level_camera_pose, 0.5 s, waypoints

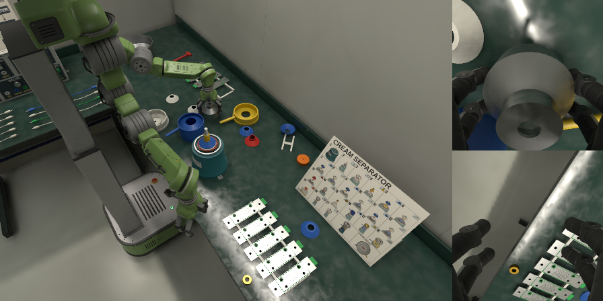R -135 932 463, 0 100 0, 42 0 91, 79, tips 19 -47 147, 18 48 147, -18 48 147, -18 -48 147. L -115 1099 1206, 0 100 1, 100 0 7, 79, tips 19 49 147, 18 -46 147, -18 -45 147, -18 48 146. Base. Camera 1919, -2 77 64, 100 2 0
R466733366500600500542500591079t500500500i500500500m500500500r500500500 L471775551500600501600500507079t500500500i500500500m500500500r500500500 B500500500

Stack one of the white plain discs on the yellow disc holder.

L471776551500600501600500507076t500501500i500499500m500499500r500501500
